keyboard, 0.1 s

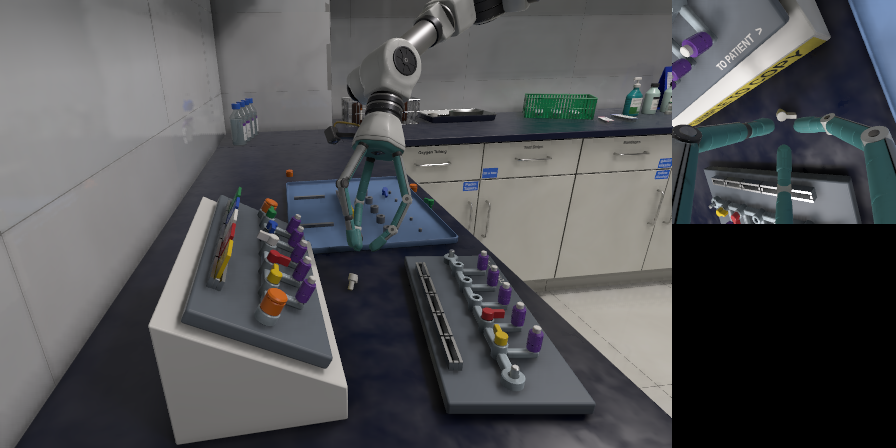R 34 265 570, -19 83 -52, 71 48 52, 23, tips 0 -18 200, 16 9 200, -16 9 199. Base. Camera 326, -1 38 92, 100 2 0

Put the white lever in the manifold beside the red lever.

> a1 f2 s1 k1 q2 j1
